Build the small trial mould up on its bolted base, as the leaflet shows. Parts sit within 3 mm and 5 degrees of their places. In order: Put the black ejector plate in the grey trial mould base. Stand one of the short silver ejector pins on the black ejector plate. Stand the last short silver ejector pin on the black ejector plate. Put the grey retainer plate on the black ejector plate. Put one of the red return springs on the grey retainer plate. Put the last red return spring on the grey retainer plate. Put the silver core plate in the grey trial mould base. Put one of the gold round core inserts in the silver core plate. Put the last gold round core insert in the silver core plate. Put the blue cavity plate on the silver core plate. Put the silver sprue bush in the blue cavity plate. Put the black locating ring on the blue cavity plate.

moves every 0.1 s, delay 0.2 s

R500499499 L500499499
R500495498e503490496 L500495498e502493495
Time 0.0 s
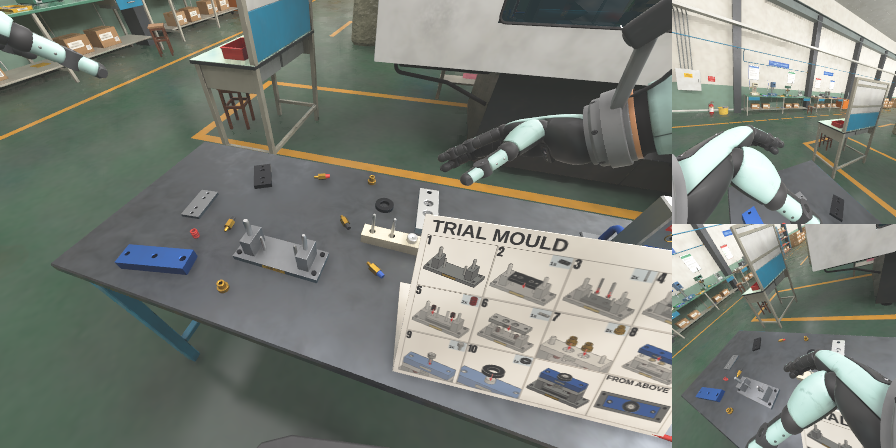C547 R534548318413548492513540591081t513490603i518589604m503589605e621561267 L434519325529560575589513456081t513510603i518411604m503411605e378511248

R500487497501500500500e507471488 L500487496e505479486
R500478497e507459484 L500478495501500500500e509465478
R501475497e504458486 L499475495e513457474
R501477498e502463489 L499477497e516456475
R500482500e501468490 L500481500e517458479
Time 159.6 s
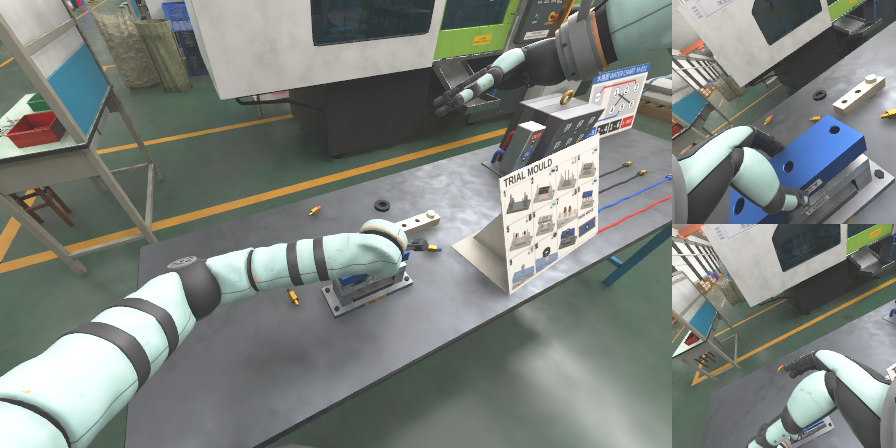C544 R537534343413548491513540591081t513490603i518589604m503589605e615541276 L519623348522597510540500408049t512489605i517427607m504427606e445588307

L499502498
hold
hold
hold
hold
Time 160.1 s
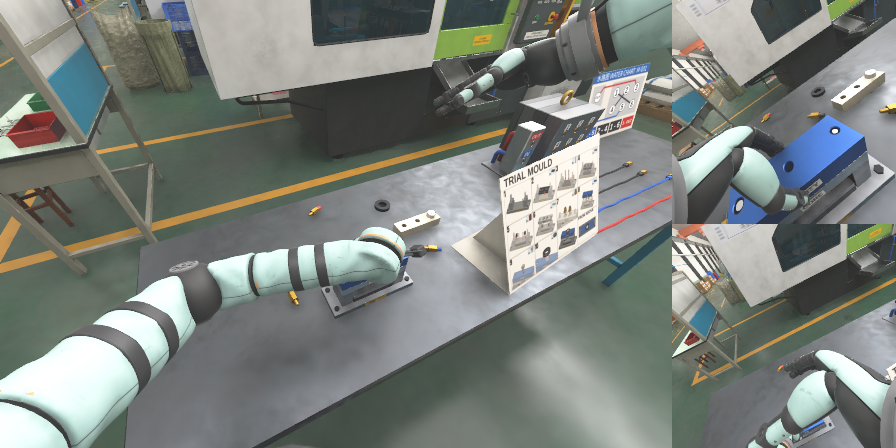C544 R537534343413548491513540591081t513490603i518589604m503589605e615541276 L519626348522597510540500408049t512489605i517427607m504427606e445589306

L499498498t502479496i500511500m500512498
L499497498t500501500i500501500m500501500
Li500499500m500499500
Lt500501500i500499501m500499500
Lt500501500i500498501m500499500
L499496498t500502500i500499500m500498500
L499489499t500509499i500494498m500492499
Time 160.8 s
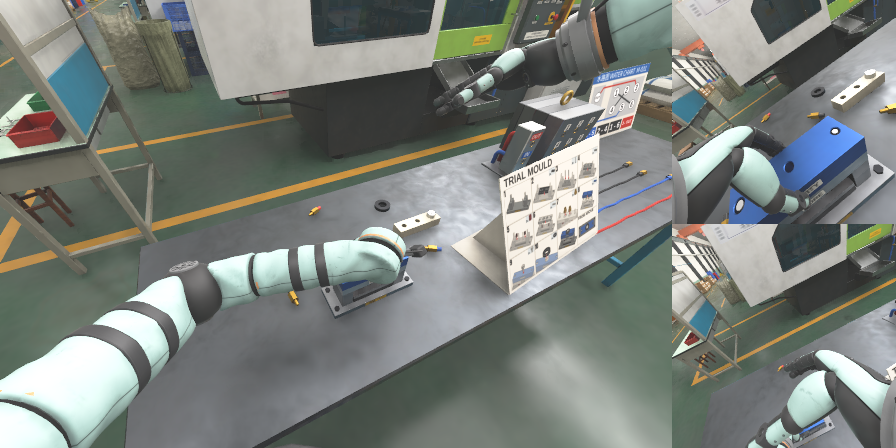C544 R537534343413548491513540591081t513490603i518589604m503589605e615541277 L519626348523597510540500408055t512491605i518423607m504424606e445589307

L499479499t500513499i500490497m500490499e500490505
L499465499t500510500i500487496m500494499
L499456499t501504500i500490497m500501500
L499459499m500504500
L499469499
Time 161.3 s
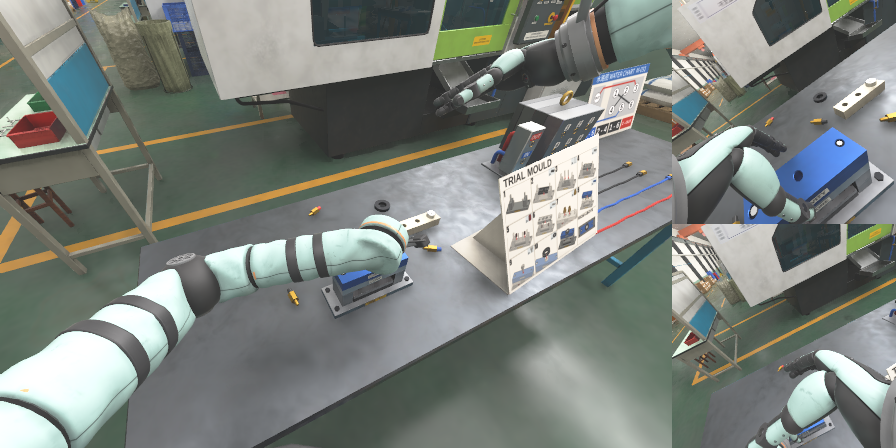C544 R537534343413548491513540591081t513490603i518589604m503589605e615541277 L519615348523597510540500408075t512503604i517416606m504415605e445584309

L499482499
Li500499500
Li501500500
Li500502500
Li500503500
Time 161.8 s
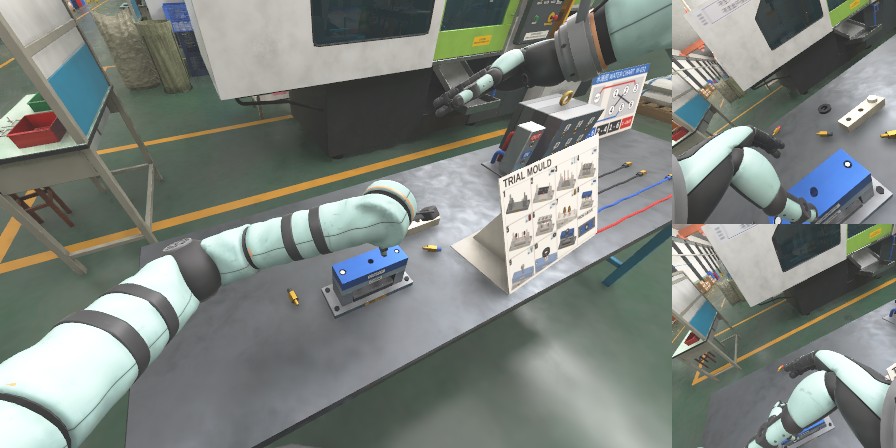C544 R537534343413548491513540591081t513490603i518589604m503589605e615541277 L519604348523597510540500408074t513502604i517413605m504419605e446580311

L497500499498501500500i500504500
L491506501494503501500i500504500
L484513503489505502500
L476518504484508501500i500502500
L470521504479511498500
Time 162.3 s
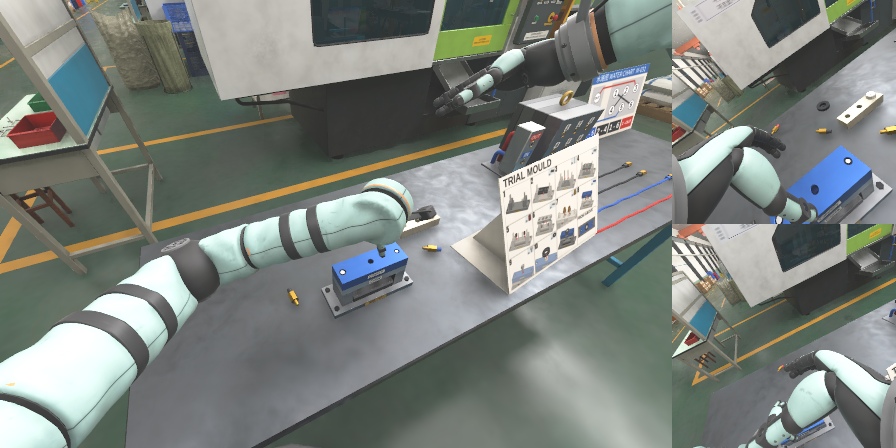C544 R537534343413548492513540591081t513490603i518589604m503589605e615541277 L516606349521598503537495407071t513502604i518418605m504419605e443581311

L465521505477514494500e468507495
L461519506478517489500e464507492
L458514508482518484500e461507489
L454507511488517479500e459507486
L451500515495515476500e459506484
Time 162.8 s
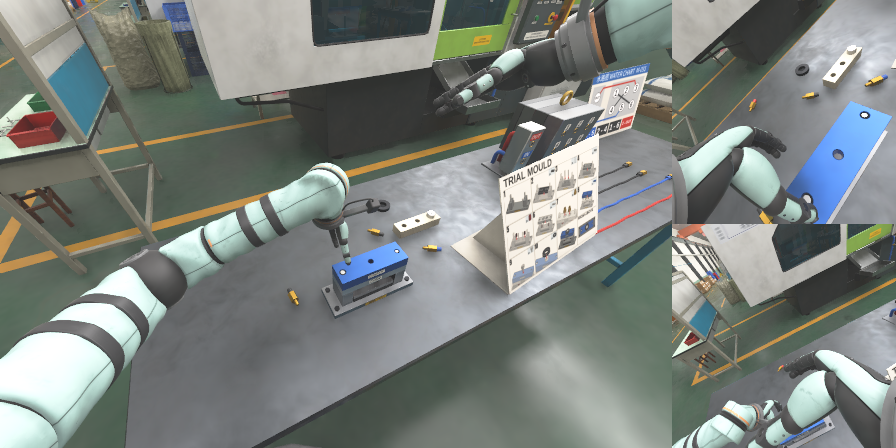C544 R537534343413548492513540591081t513490603i518589604m503589605e615541277 L499618351526588460509457410070t513502604i518420605m504419605e425585307

L447494519502512474500e460503482
L445490522509508475500e463501481
L444486523515504478500e467499481
L444484523518501482500e471498482
L448484521518499487500e476497484
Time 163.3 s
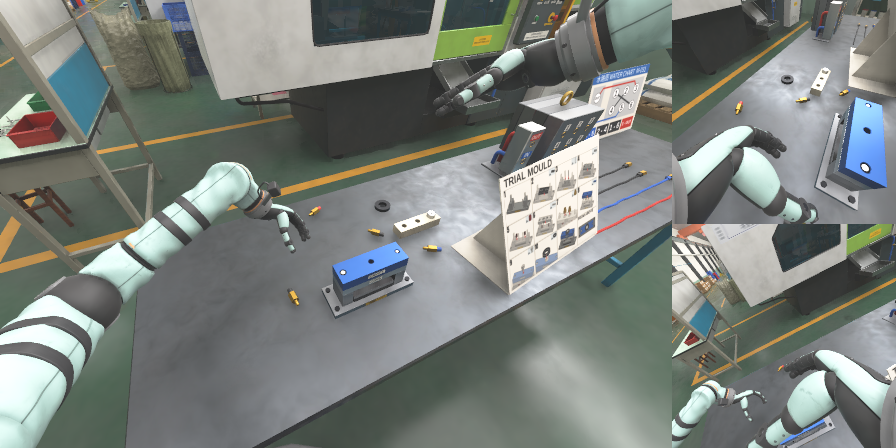C544 R537534343413548492513540591081t513490603i518589604m503589605e615541277 L472616361552571453469464412070t513502604i518420605m504419605e403586296

L455486516517497491500e481497487
L466488512514497495500e487497490
L478491507509498497500e493498495
L490495502504499499500
L498497500
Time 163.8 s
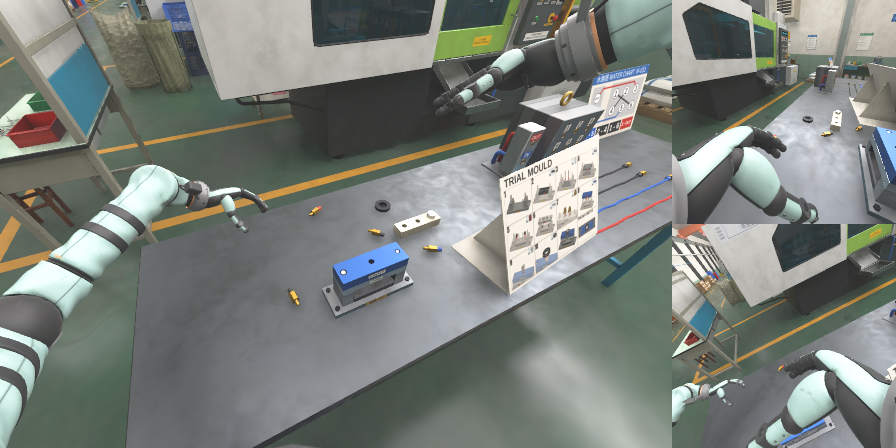C544 R537534343413548492513540591081t513490603i518589604m503589605e616542277 L449608372567571476468498405070t513502604i518420605m504419605e393585290

hold
hold
hold
hold
hold
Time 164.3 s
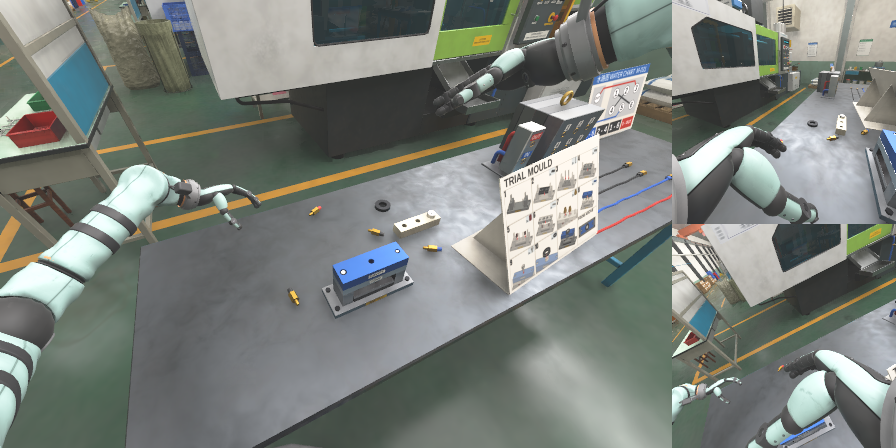C544 R537534343413548491513540591081t513490603i518589604m503589605e615541277 L447608373567571478468500405070t513502604i518420605m504419605e393584290

L502499499
hold
hold
hold
B502498499
B506492496
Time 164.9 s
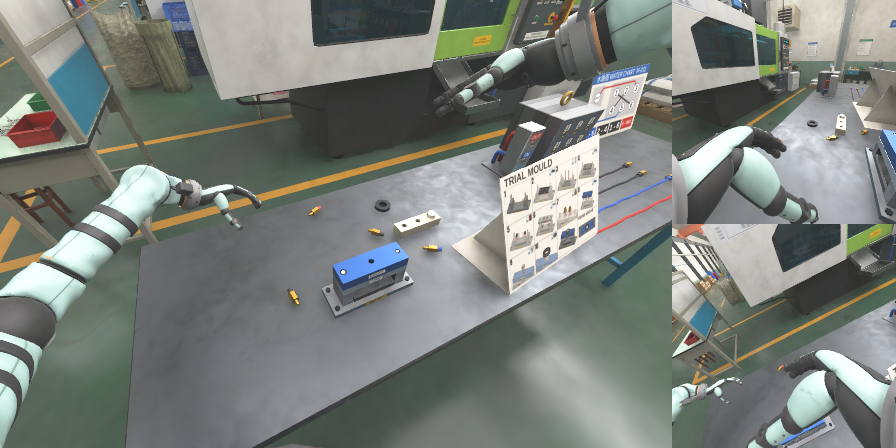C544 R537534343413548491513540591081t513490603i518589604m503589605e615541277 L447608373567571478468500405070t513502604i518420605m504419605e393584290

B512483493
B518474490
B524467486
B529461483
B533455481
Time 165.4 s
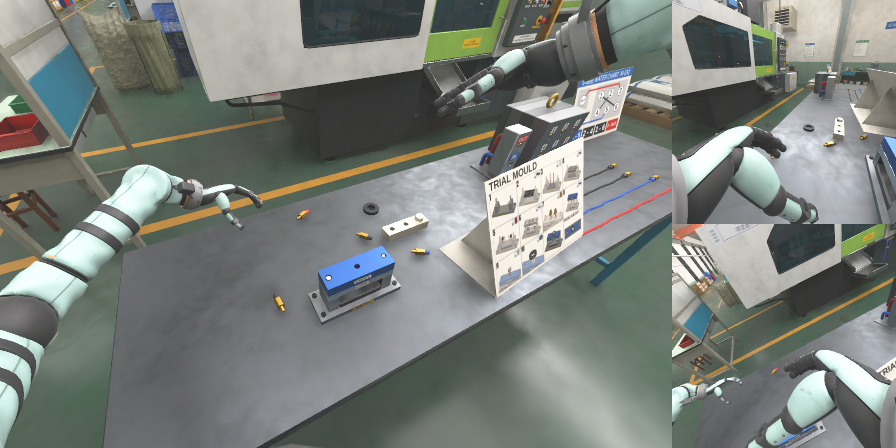C544 R538534344413548492513540591081t513490603i518589604m503589605e617542278 L448608374567571478468500405070t513502604i518420605m504419605e395584291

L500498498 B536450479
B537448478
B538446477
B538446477
B538447478
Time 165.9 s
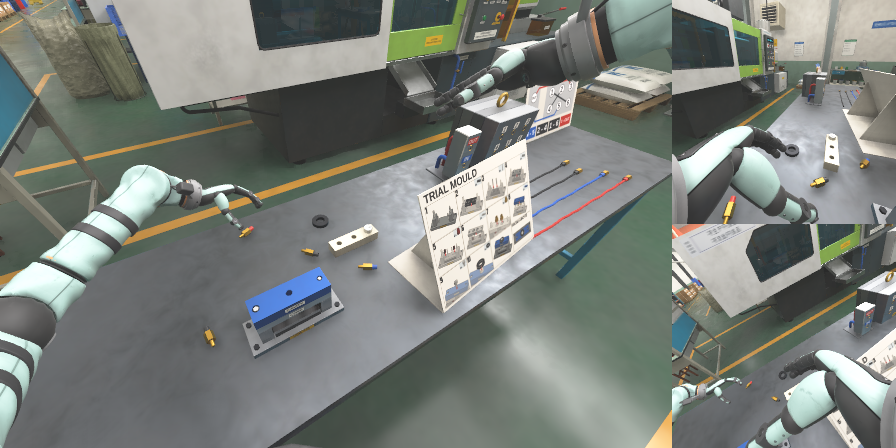C544 R537534343413548491513540591081t513490603i518589604m503589605e616541277 L448608373567571478468500405070t513502604i518420605m504419605e393584290

B536450479
B533454481
B529460483
B524466486
B519474489
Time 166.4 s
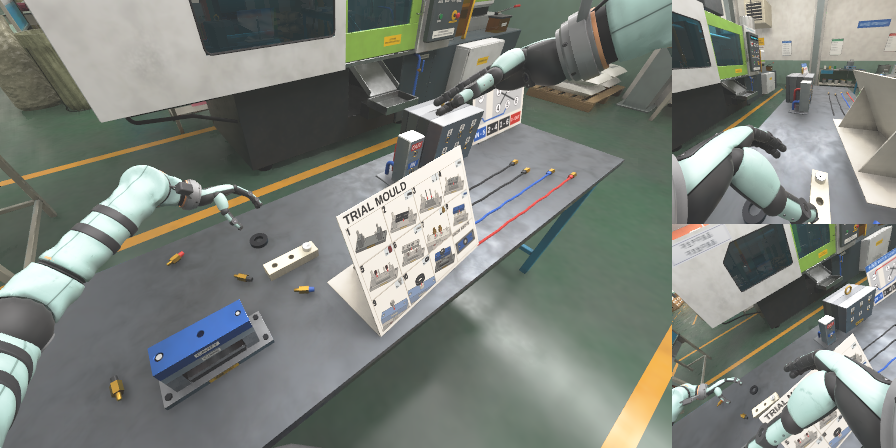C544 R537534343413548491513540591081t513490603i518589604m503589605e614541276 L447608372567571477468499405070t513502604i518420605m504419605e392584288

B513482492
B507491496
hold
hold
hold
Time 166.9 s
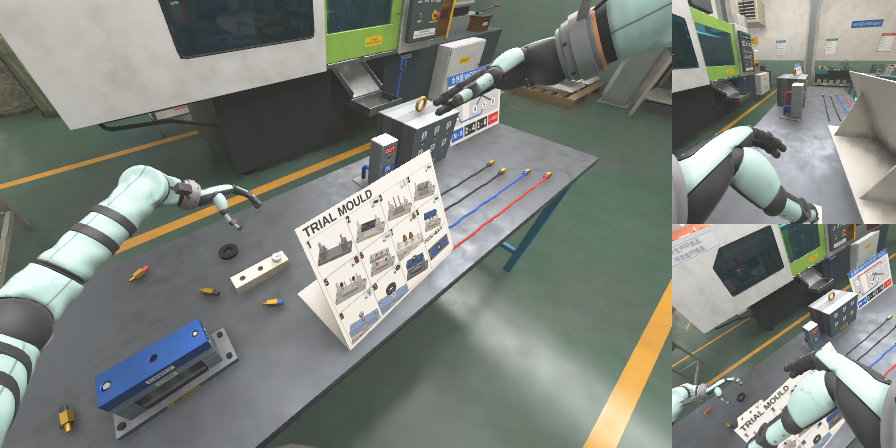C544 R537534343413548491513540591081t513490603i518589604m503589605e614541276 L447608372567571478468500405070t513502604i518420605m504419605e391584289

hold
hold
hold
hold
hold
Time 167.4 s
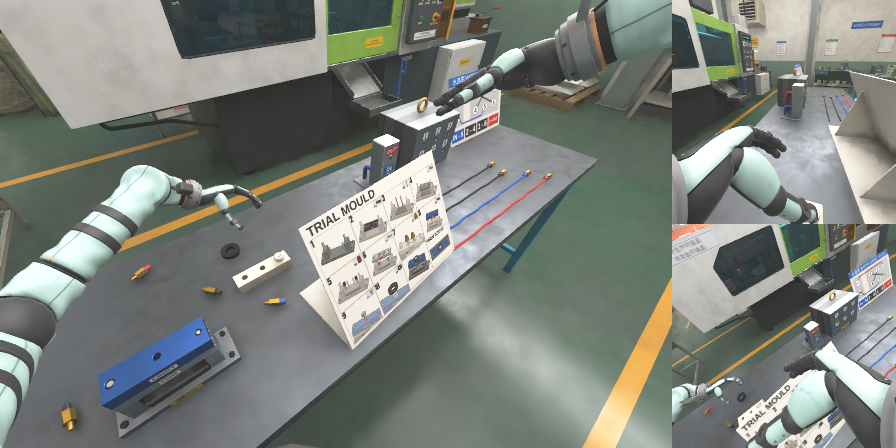C544 R537534343413548491513540591081t513490603i518589604m503589605e615541277 L447608373567571477468500405070t513502604i518420605m504419605e393584290

R499498498
hold
Li500499500m500501500
Lt500502500i499497500m500512498
Lt500505500i497494500m500533485
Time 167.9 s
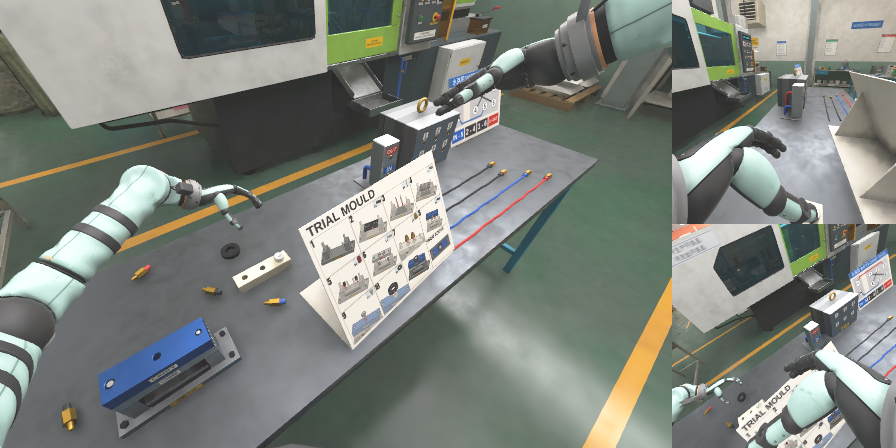C544 R537534344413548491513540591081t513490603i518589604m503589605e615541277 L447608373567571478468500405070t513502604i518419605m504419605e393584290

Lt500507499i496493499m501539469
Lt500506499i496495499m502530461
hold
hold
Lm500501496
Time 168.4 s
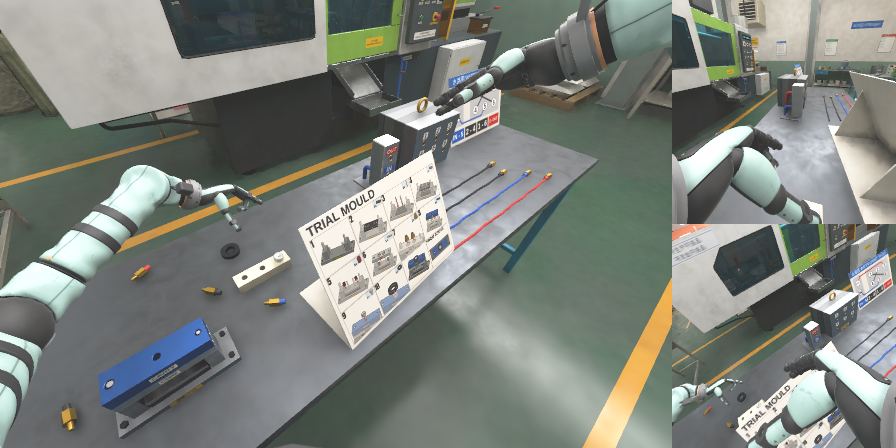C544 R537534343413548491513540591081t513490603i518589604m503589605e615541277 L447608373567571478468500405060t513510603i513412604m505463567e393584290

hold
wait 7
L501515499t500490501i500506501
L502532499t500484501i500511501
L502544499t500485501i500512501
L501549499t500487500i500508499
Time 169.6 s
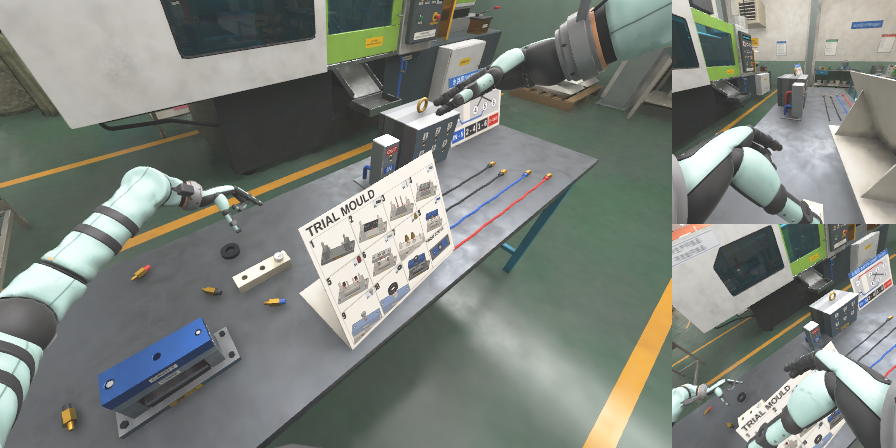C544 R537534344413548492513540591081t513490603i518589604m503589605e615541277 L448613373567571478468500405053t513506604i513416606m505464563e395588289

L501542499t500494500i500508499
L502531498t500494500i500508500
L502516498t500493500i500504500m500500499
L501504499t501479497i501516498m500500498
Lt500501500i500501500m500500499
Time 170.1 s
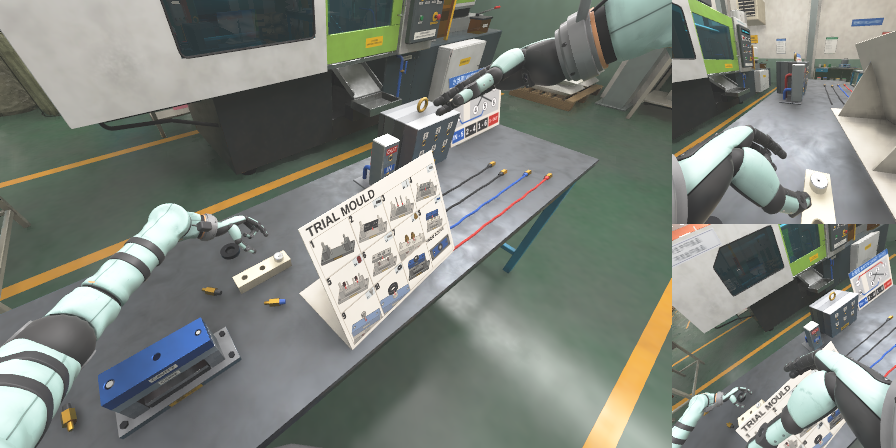C544 R537534343413548491513540591081t513490603i518589604m503589605e615541277 L448635373567571477468500405030t513490604i513432606m505464563e402596289

Lt500504500i500499500m500500501
Lm500500501
hold
hold
L508503497
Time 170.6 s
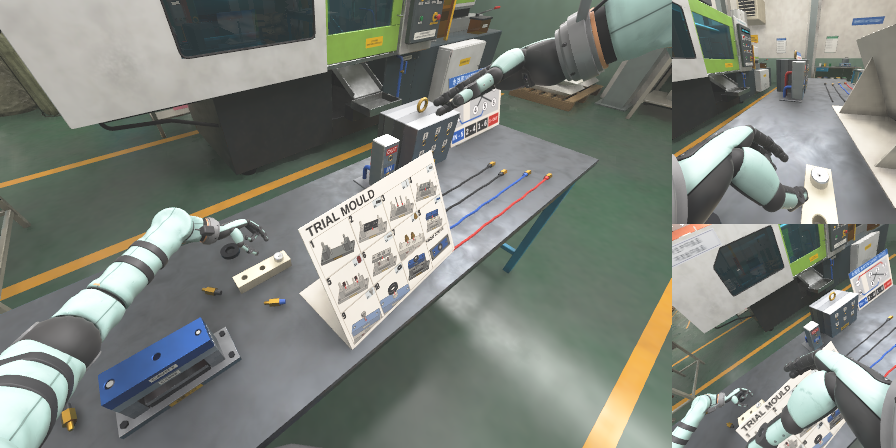C544 R537534344413548491513540591081t513490603i518589604m503589605e615541277 L448635373567571478469500405025t513487604i513434605m505464562e402596289

L516509496
L519511494
L519510494
L516508494
L512505495
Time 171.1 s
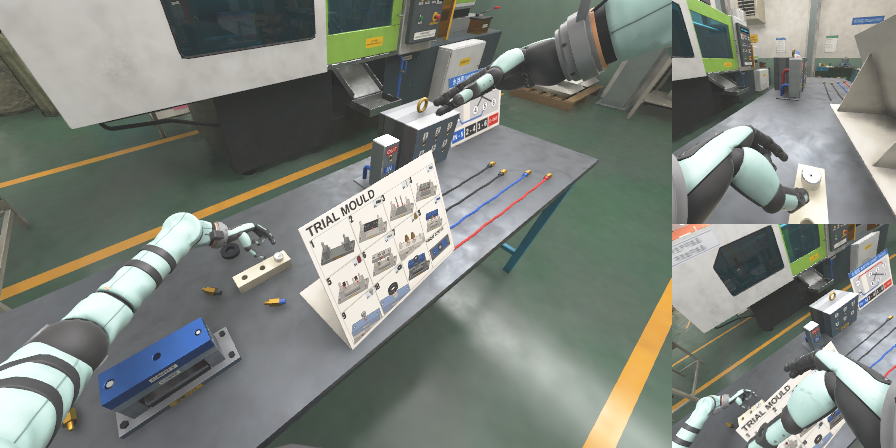C544 R537534343413548491513540591081t513490603i518589604m503589605e615541277 L455640371567571478468500405026t513488604i513434605m505464562e405599288

L506502497
L502500498
hold
hold
hold
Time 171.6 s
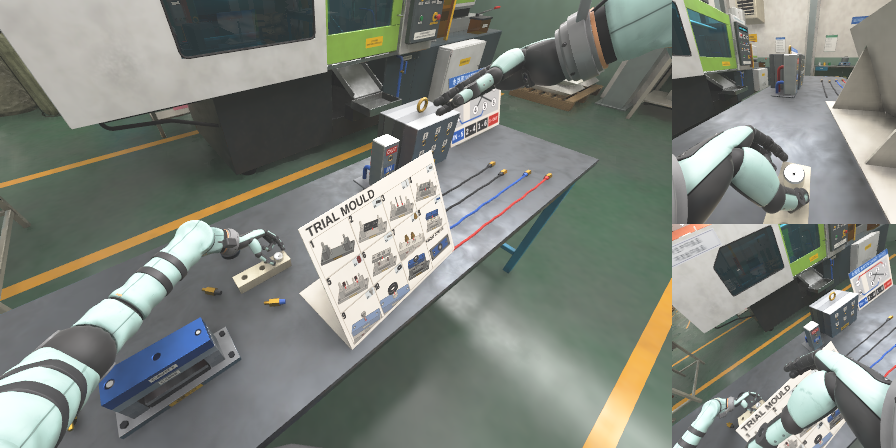C544 R537534344413548491513540591081t513490603i518589604m503589605e615541277 L459642370567571478469500405026t513488604i513434605m505464562e406601288

Lt500494500i500505500
L500499499
Li500505500
Lt500496500i500505500
Lt500497500i500505500
Lt500497500i500505500
Lt500501500i500505500
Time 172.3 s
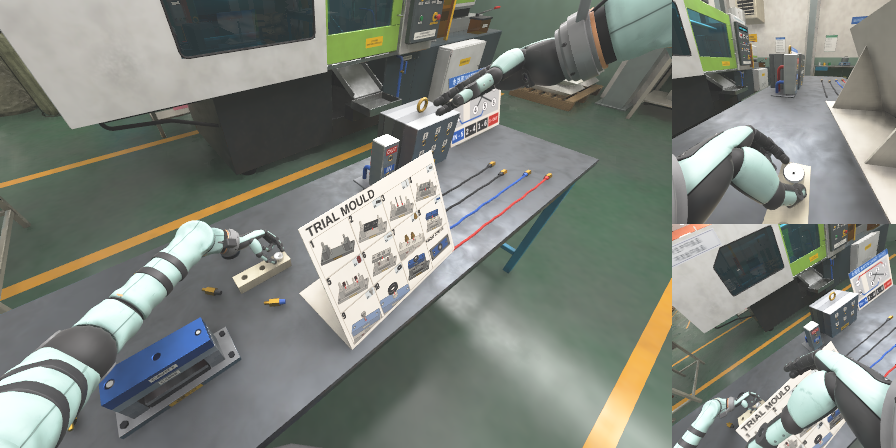C544 R537534344413548491513540591081t513490603i518589604m503589605e615541277 L459643370567571478469500405017t513482604i513440605m505464562e406601288

Li500505500
Li500505500
Lt500498500i500502499
L500497498t500492499i500506498m500500499
L500491498t501491499i501506498m500500497
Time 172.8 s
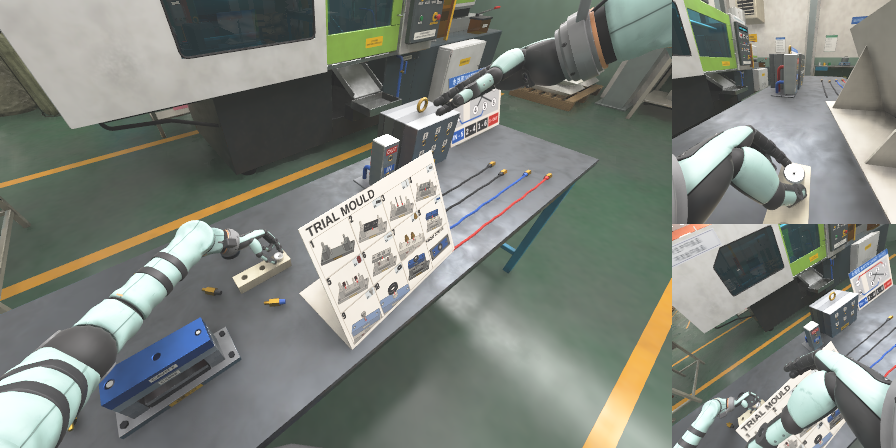C544 R537534344413548491513540591081t513490603i518589604m503589605e615541277 L459643370567571478469500405015t513483604i513447606m505464562e406601288

L500485499t501493499i501505499
L500482499t501493499i501506499m500500497
L500480498t500492498i501507498m500500497
L498476495t500491498i501509497
L495473489t501490498i502510497m500500497
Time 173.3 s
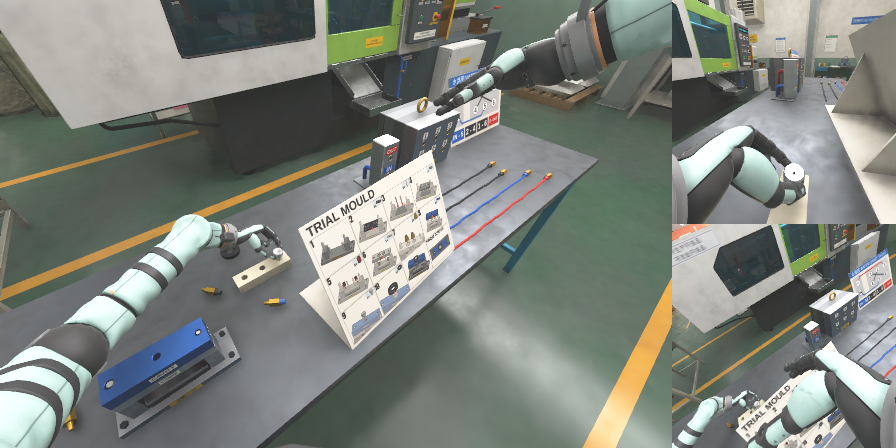C544 R537534343413548491513540591081t513490603i518589604m503589605e615541277 L459636370567571478469500405013t513480605i513447605m505463559e403599287

L487474477t501488497i501511496
L480476464500501499500t502487497i502512496m500500497
L477479457t502486497i502513496
L476481456m500500498
L476483456m500499498
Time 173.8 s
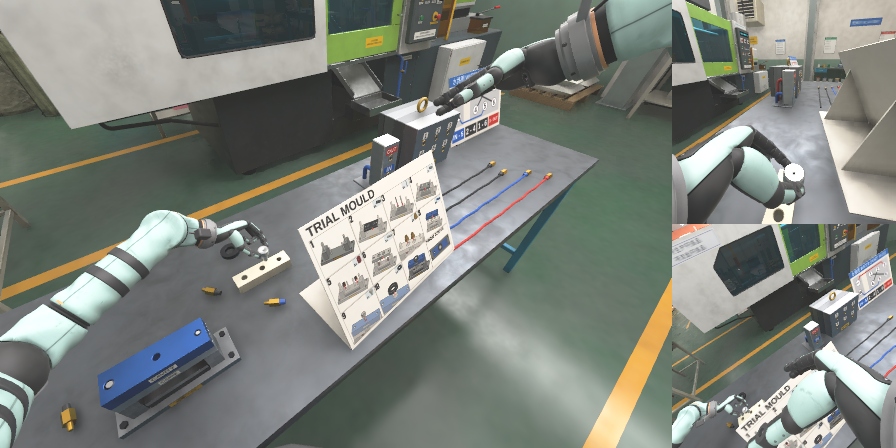C544 R537534343413548491513540591081t513490603i518589604m503589605e615541277 L451623356567571478469500405012t513480604i513447605m505463555e387594275

L476485456499502499500
L476486456
L476486456
L476486455500502500500
L476487455
